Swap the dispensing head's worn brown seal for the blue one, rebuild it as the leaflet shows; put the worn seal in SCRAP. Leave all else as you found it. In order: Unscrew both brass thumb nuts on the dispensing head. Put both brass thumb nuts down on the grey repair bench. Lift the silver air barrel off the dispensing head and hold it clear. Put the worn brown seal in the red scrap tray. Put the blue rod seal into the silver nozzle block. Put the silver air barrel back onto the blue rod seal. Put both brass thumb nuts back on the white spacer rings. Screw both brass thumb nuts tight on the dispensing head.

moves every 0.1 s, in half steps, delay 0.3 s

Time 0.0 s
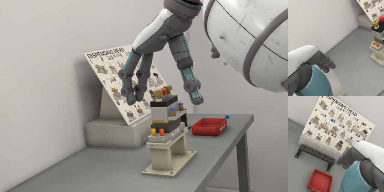C511 R573530552499600500421500561119t521487652i530630654m506630655e664539603 L506537423500600499579499439119t521513652i530370654m506370654e574550329

hold
Li499500500m500502500
Li497500500m500524498
Li494500500m500554482
Li493500499m502566454
Lm503547449
Lm502519464
Lm501505486
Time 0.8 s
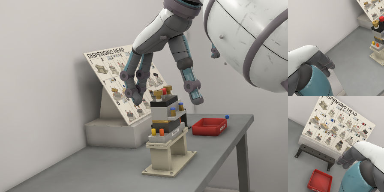C511 R573530552499600500421500561119t521487652i530630654m506630655e664539603 L506537423500600499579499439108t521514652i527370653m506399650e574550329

Lm500501492
hold
Ri499500500m500498500 Lm500500496
Ri497500500m500476498
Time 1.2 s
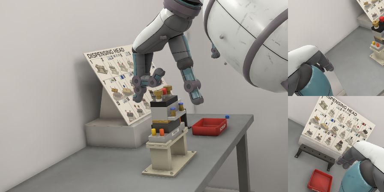C511 R573530552499600500421500561119t521487652i530630654m506630655e664539603 L506537423500600499579499439083t521514652i522374654m508445599e574550329

Ri494500500m501446482
Ri493500499m502434454
Rm502453449
Rm502481464
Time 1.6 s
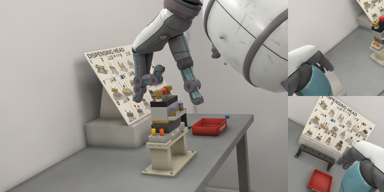C511 R573530552499600500421500561119t521486652i529630654m506623654e664539603 L506537423500600499579499439083t521514652i522374654m508446593e574550329

Rm501495486
Rm500499492
Ri499499500 Li499501500
R491500495t500503501i499496500m500500496e501494503 L499500508503500499500t500497501i500504501
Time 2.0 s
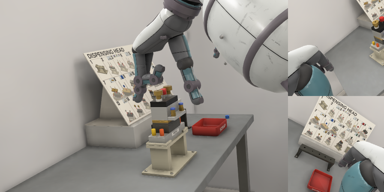C511 R573530552499600500421500561084t521486652i522626654m508555602e664539603 L506537423500600499579499439083t521514652i522374654m508446593e574550329

R479502488497498503500t500507501i500494500e500478500 L498500523503498497500t500493501i500507500
R474502484495498502500t500510501i500494499e503472503 L497500531503498497500t500490501i500507499
R476502484494498504500t500511501i500493499e502474501 L497498531505498498500t500489501i500507499
R478502485494498504500t500510500i500492499e500480500 L498498529507498498500t500490500i500507499
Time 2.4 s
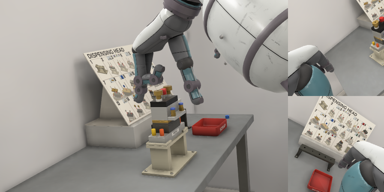C511 R573530552499600500421499561080t521487652i521621655m508554594e664538603 L506537423501600500579500439080t521513652i521379655m508446593e574550329

R476502484494498504500t500510500i500491500e500482500 L496500526507498498500t500490500i500509500
R475504486495498502500t500511500i500490500e498482499 L495500524505498498500t500489500i500510500
R475502486497498503500t500511500i500490500e498482499 L496498526505498498500t500489500i500511500e530390477
R480500486496498505500t500510500i500489500e499482497 L499494530505496498500t500490500i500511500e517418496
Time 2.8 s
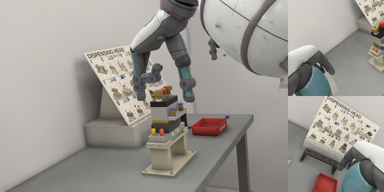C511 R567531548497600496420500560063t522500654i521612655m508554593e664532603 L506537430503600503580499440063t522500654i522388655m508446593e575539327

R467502479493498506500t500510500i500495500e489492494 L496500545510496495500t500490500i500505500e505426510
R447506469489496507500t500510500i500495500e473508486 L490496560513496494500t500490500i500505500
R438506461488494508500t500503499i501493499m500500499e460514476 L490496571513496494500t500497499i500506499m500500499
R429506456488494510500t500498500i500499500m500501500e455518472 L492496584515494493500t500502500i500501500m500499500
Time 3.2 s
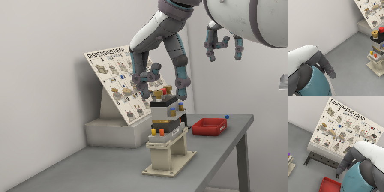C511 R562531545495600493419500558043t522513653i521598655m508554593e663528603 L506537435505600505581499442042t522487653i522402655m508446593e580518323

R418508450485494511500t500499500i500499500m500500501e447522465 L491496597518492492500t500501500i499500500m500500501
R412510445483492511500t500504500i500497500m500500501e444526462 L491498603519492490500t500496500i500503500m500500501
R408512444483492511500t501518497i502482497m500500497e447526460 L491500603521492491500t501481497i502518497m500500497
R410516444482494513500t500502500i500501500m500500499e449530459 L495502605521492491500t500498500i500500501m500500499
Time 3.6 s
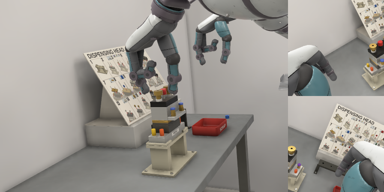C511 R550532537491598485417501555033t522520653i522592654m508554592e655530598 L504536450509599513583500444033t522480653i522408654m508446592e580497330

R412516443484494513500t499498501i499506501m500500501e452532458 L495504603521492491500t499502501i499495501m500500501
R416520445487494512500t499493501m500500502e452530456 L499510600518494492500t499507501i499490501m500500502
R418522445488494510500e455526455 L502516597515494493500
R433520456 L501514577i500499500
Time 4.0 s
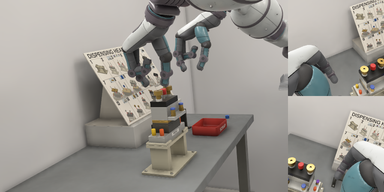C511 R531534525486595473414502551019t522530652i523583653m508554591e644535589 L502536472516595526586500449018t522470652i523417654m508446591e574482344

R456514470496500505500 L502510552
R480506486 L503504525
R494500493
hold
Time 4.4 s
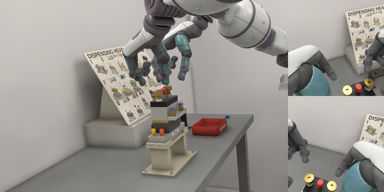C511 R514539514483592464412502547030t521523653i522593655m508554593e634539580 L502539492520592534588499452030t521476653i522407655m509446593e568475358

hold
hold
hold
R508506507500518500500t500503500i500497500 L506512507500518500500t500498500i500503500
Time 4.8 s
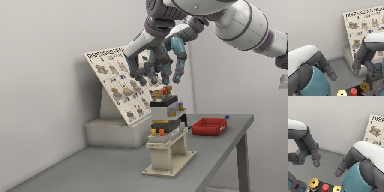C511 R511539511481591464412500547030t521523653i522593655m508554593e632540578 L503539495519592535588500453030t521476653i522407655m509446593e567473361

R514512514502538501500t500504500i500496500m500500499 L511524511500536500500t500496500i500504500m500500499
R512518509502550501500t500501500i500498500m500501500 L505530508501550498500t500499500i500502500m499500500
R506522500500558500500t500501500i500498500m500500501e479488477 L498526506501558498500i500501500m500500501
R502522494500562500500t501504500i501494499m500500499e472478468 L494522504501562498500t500496499i500505499m500500499
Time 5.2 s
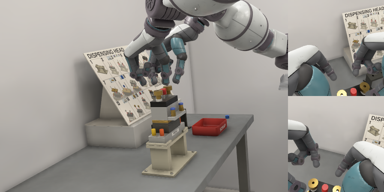C511 R512540512479591465414501551029t521524653i522592655m508554593e632540578 L503540496521592535586500449029t521476653i522408655m509446593e566475361

R503520493503564499500t500501500i500498500m500499500e467446462 L496518505503566499500t500499500i500502500m501500500
R505514493503558499500t500503500i500497500e469424463 L498514506503560499500t500497500i500504500
R504508495503548499500t500501500i500499500m500500501e476426467 L498510506503546499500t500497501m500500501
R503504499503530499500t500505499i501495499m500500498e484444475 L500506504500530500500t500497500i500504499m499500500
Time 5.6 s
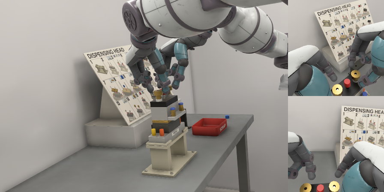C511 R513544514467591475441501581024t521527653i522588655m509554593e629538575 L504545497533592523559499419025t521474653i522411655m508446593e557490363

Rt500501500i500498500m500501500e495464490 L499502502t500501500i500501500
Rt500504500i500497500e503470499 Lt500498500i501504500
R502502501501500498500t500506501i500498501e501476498 Lt500495500
R499498502500486500500t500508500i501496500m500500501e517470517 L500500500501484498500t500491500i500504500
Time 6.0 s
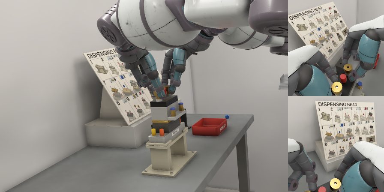C511 R513546513460591488471500596020t522529653i523585654m509554592e625525569 L504548497539591512528500404019t522470653i523415654m509446593e551497371

R499502504500456500500t500504500i501496500e538486546 L501502496501456498500t500496500i500504500
R499498508500436500500t500501500i500498500 L505498493500436500500t500497500i500504500
R500498511498430499500t500505499i500496499m500500498e551524562 L508496495499432502500t500500499i500501500
R496498509498434499500t501510497i501491497m500499496e545526551 L508496497501434503500t501494498i501506498m500500498
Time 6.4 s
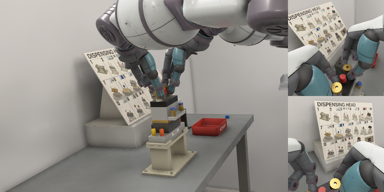C511 R513546513461591488469500595013t522535653i523582655m509555593e626519570 L504548497539591513531500405013t522466653i523418655m508446592e551496371

R495500507497438501500t501514496i502487496e535526539 L506498496501440503500t501489497i502511496m501500496
R494500504497442501500m500500496 L504500495500444500500t501487497i502513496
R494500504497444501500t500514496m500500496 L505498498500446500500m500500496
R494500504497446501500m500500496 L505498498499446502500m500500496
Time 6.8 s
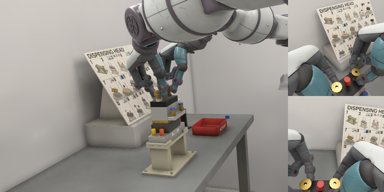C511 R513546514472592472430500571009t522537653i524577654m509554591e635522581 L505548497529591529571499429009t522463652i523421655m508446592e559487361

R494500504497446501500m500500496 L505498498497448501500m500500496e548400554
R495500502497444501500i502489497m500500496 L505500498497446501500m500500496e527442542
R493500502497442501500 L505500498497440501500e503482527
R492500499497438501500m500500496 L505500498499436502500t502489497m500500496e486500527
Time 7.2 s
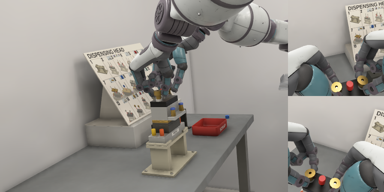C511 R513546514485592463407500538007t522538653i524577654m509554586e639527585 L505548497516591538593499462007t521461652i524422654m509446587e569467366

R492500499498432499500 L506500500499432502500e479498545
R494500500498440499500 L506500500500442500500e480498548
R496500499497466501500t501512497m500502499 L504500501498468499500m500499498
hold
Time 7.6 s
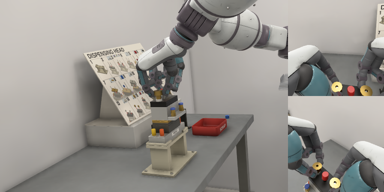C511 R512546514501592460400500497007t522538652i524577654m509554581e637533583 L505548496499591541600500504007t522461652i524422654m509446582e571461372

hold
R500500500
Rt501507498i501493498 L499500497t501494498i501507498
R500498500t500501500i500499500 Lt500499500i500501500
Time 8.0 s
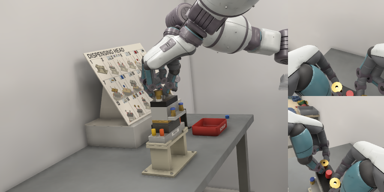C511 R512546514512591461405500470008t522538653i524577654m509556579e632535578 L506548496488591539595500530007t522461652i524422654m509445579e568460379

R500498500501514498500t500499500i500501500 L499500497500514500500t500501500i500499500
R504498501501544498500 L496500499500544500500i500499500
R506500500502566501500t500499500i500501500 L493500497500566500500i500499500e496550426
R508498497501568503500i500501500e536482535 L493500497502570501500t500501500i500499500e496552432
R508498497499562502500t500497500i499504500 L494498500502564501500t500503500i500497500e493552446
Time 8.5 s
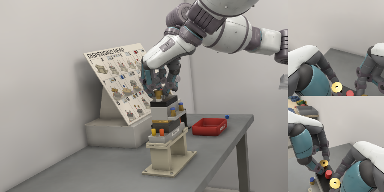C511 R512546514511591461404500473010t521537653i524578654m509556579e632535578 L505548496489591539596500527009t522463653i524421654m509445579e568461377

R504500500500558500500t501497500 L493498502502558501500i499497500
R504502500502556501500 L493500502503556499500e477568464
R505500498502554501500t500498500i500502500m500499506 L493500502503556499500t500502500m500501505e465590468
R503500497502556501500m500498509 L493500502503556499500t500502500i500499500m500500507
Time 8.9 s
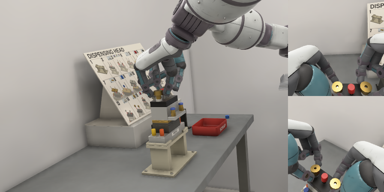C511 R512546514492591460402500519013t521535653i524581654m509556579e639531585 L505548496508592539598500481012t522464653i524418654m509445579e567471365

R503502497503556499500i500502500m500498509 L493500502502556501500t500502500i500499500m500500507
R504500495501556498500i499502500m500500509 L494498504502556501500t500501501m500500507
R504498495501560498500t500504500i500498500e461466455 L496498505503560499500t500497501i500503501m500500508
R505502493503566499500t500507500i500494500 L495498507503566499500t500493500i501506500
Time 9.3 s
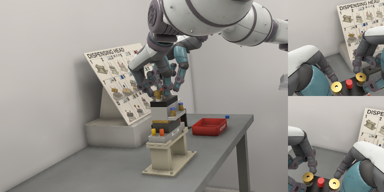C511 R513546514476591466418500557017t521532653i523584654m509555584e638526584 L505548496523592532583499444016t522467653i523416654m509446583e561486359

R503500493503570499500t500504500i501490500 L495500507503570499500t500495500i501505500
R501502492503556497500t500498500i500497500e456476441 L497502507501556498500t499500500i500502500
Rt501500500i500501500e475486465 L499502504501528498500t500498499i500504499m500500499
R499500502503492497500t501504499i500499499m500500499 L502498501501492498500t501494498i501508498m500501496
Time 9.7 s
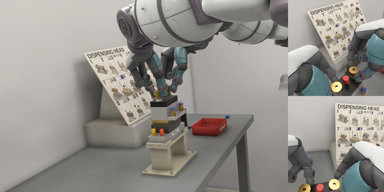C511 R513546514464591478450500586014t521534653i523583654m509554593e631520577 L504548497534592520551500414013t522465653i523418655m509445592e554496364

R500500504501458498500t501510498i501494498m500499496e528510538 L504496495501458498500t501490497i502511497
R500498506500438500500t501512498i501491498 L505496493500438500500m500500496
R499498508498432499500m500500496 L507496494500432500500m500500496
R499498508498434499500t500510498m500500496e545526551 L506496496500436500500m500500496
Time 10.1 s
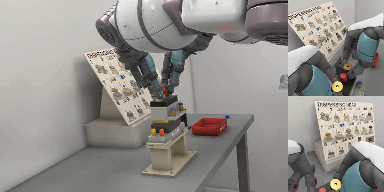C511 R513546513461591487469500595012t521534653i523579654m509555593e626518570 L504548497539591513531500405009t522462653i523421655m509445592e551499370

R497500507497438501500m500500496e538524542 L506496496502440501500m500500496e535448475
R497498507497440501500m500500496 L506496496501442503500m500500496
R496500505497442501500m500500496 L508496497499442502500
R496500505497442501500 L507496498497444501500m500500496e530428518
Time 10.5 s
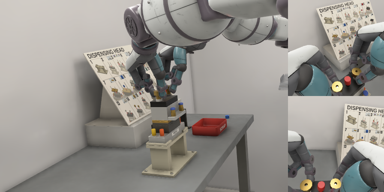C511 R513546513472592472430500572008t523537653i524577654m509554588e635522580 L504548496530591528570499429007t521461652i524422655m509446586e558492360

R496500505497442501500m500500496 L507498498497444501500e516452521
R494500504498438499500 L507498498499438502500e505466527
R492500503498432499500 L506496500499432502500t503492499m500499498
R492500503498428499500m500501498 L508496501499428502500
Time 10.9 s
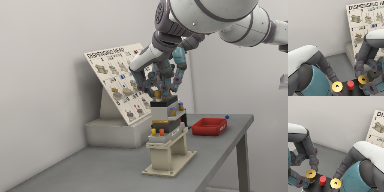C511 R512546513485592463407500537008t522537653i524577654m509554583e639528585 L505548496516591538593499463007t521461652i524422655m509446582e565479360

R493500502496430500500t499507498i501494498m500501499 L507498503497430501500t502493499i501507498
R496500500496454500500t499503499i500498499 L506498502497454501500t500497499i500503499m500500501
R497500501498484499500t500499500i500501500m500499501 L501498503497484501500t500500499i500499500m500501501
R502498501500524500500 L496498499500524500500t500501499
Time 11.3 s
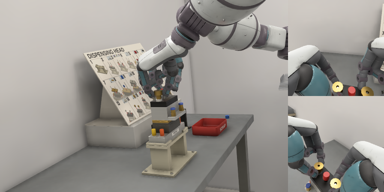C511 R512546514504592461400501490008t523537653i524577654m509555580e635534582 L505548496497591541600499510008t522462653i524422654m509445579e566470368

R506498502502556501500t500499500e541478543 L494498500500556500500i500499500e501540436
R508500501502570501500t500499500i500501500e543476544 L493500497500570500500t500501500i500499500
R509498499499566502500t500497500i500503500e528482528 L494498498500566500500t500502500i500497500
R505500498499560502500t500495500i499506500m500500503 L492500499502560501500t500504500i500497500
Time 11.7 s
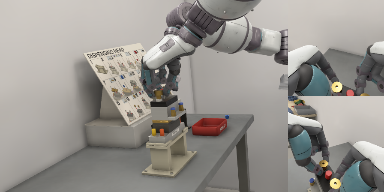C511 R512546514510591460403501478011t523536653i524578654m509554580e633535579 L505548496491591540597500522010t521463652i524420655m509445580e566466374

R504500500500556500500t499496500i499507500m500500507 L492500503502558501500t500503500
R505502498503556499500i499503501m500500508 L492500503502558501500i499498500m500500503e475574471
R505500498503558499500m499500508 L493498502503558499500t500502501m500500507e466592476
R504500495502558501500i500499500m500500503 L492500499503560499500i499499500m500500507e464586493
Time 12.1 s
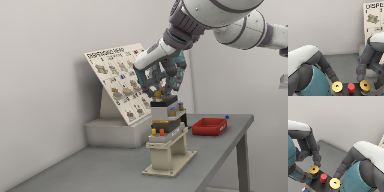C511 R512546514490591460403500525015t522533653i523582654m509554581e639531585 L505548496510592539597500476013t521465652i524418655m509446580e565476362

R504502495502560501500m500500503 L493502502503560499500m500500508e467568509
R504500495503562499500t500504500i501496500m500501503 L496500505503562499500t501497500i500503500m499500507
R505498493501566498500t500508500i501492500e454468446 L497500507503566499500t501495500i501506500
R504500491501568498500t500505500e448470435 L497498507503570499500t500495500i500505500
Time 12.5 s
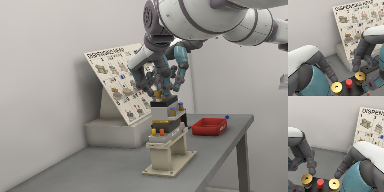C511 R513546514474591468422500562019t522531653i522585655m509554590e638525584 L504548496525592531578499438017t521468653i523416655m509446586e559491358

R501500492503560497500t500500499i500498500e453474437 L496500505501560498500t500496500i500505500
R498502495503534497500t501503499i500499499m500500499 L499500504501534498500t500501500i500501500
R498502499503500497500t501507498i501495498m500500496 L502500501501500498500t501498499i501504499m500500499
R500500504501464498500t501510498i501492498 L503500497500464500500t500494499i501507498m501500496
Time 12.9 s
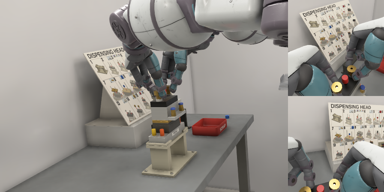C511 R513545513462591482458501591012t521535654i523579655m509555593e629520574 L504548497536592517542500409011t521464653i523419655m508446592e552500366

R500498506501440498500t501508499i501495499m500500496e546514558 L505498493500440500500t501492498i501510497
R499498508498432499500i501494499m500500496 L505498493500432500500t501492498m500500496
R498500506498434499500t500509498i501493498m500500496 L505498493500434500500t501492498i502511497m500500496
R497500507498438499500i501492498m500500496 L506498496502438501500m500500496
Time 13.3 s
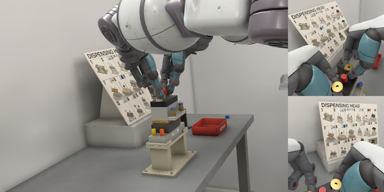C511 R513546513462591485462500592009t522536653i524577654m509555590e628519572 L504548497538591515538500408009t522462653i524421655m508446591e551500368

R496500505497440501500t499510498i501491498m500500496e530526533 L506498496502442501500m500500496e530452482
R496500505497442501500m500500496 L508498497499442502500i501510498m500500496
R496500505497440501500m500500496 L507498498497442501500e522444509
R496502505498440499500 L509498499497440501500m500500496e513458516
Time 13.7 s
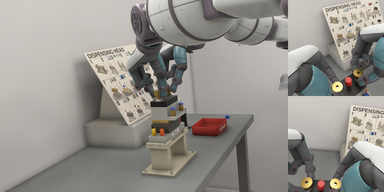C511 R513546513474592470424500565009t523537653i524577654m509555585e636524582 L504548496527591531576499435008t521462653i524422654m509446586e559492358

R494502504496434499500 L507500498500436500500e502472522
R492502503496430499500 L508498501500430500500
R491502501497426501500 L508500501499426502500m500499499
R493500502497428501500t500508498i501493498m500501499 L509500504497428501500t501493498i501507498
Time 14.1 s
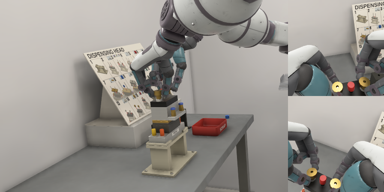C511 R512546514489592462404500528008t522537653i524577655m509555580e639529585 L505548496512591539596499472008t521462653i524422655m509446581e563483359

R496502500497452501500t500503499i500497499 L506498502497454501500t500497499i500503499
R497502501498484499500t500499500i500501500m500499500 L502500501497484501500t501500500i500499500m500501501
R502500501500524500500m500499501 L498500499499524502500t501501500
R506500502500556500500t499499500i500501500e541480543 L494500500500556500500t501501500i500499500e504540439
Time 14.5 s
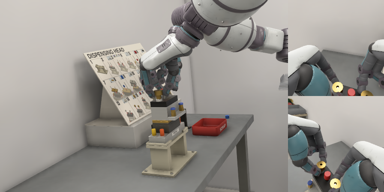C511 R512546514509592461402500478009t522537653i524577655m509555579e633535579 L505548496491591540598499522008t521462653i524422655m509445579e563472370

R508500501500570500500i500501500 L492498499500570500500t500501500
R507498498500568500500t500497500i500503500e530478528 L494498500500568500500t500503500i500498500
R505500498499562502500t500495500i499506500m500500503 L492500499502562501500t500506500i499494500m500500503
R505502498502558501500i499506500m500500507 L493500502503560499500t500505500i499494499m500500507
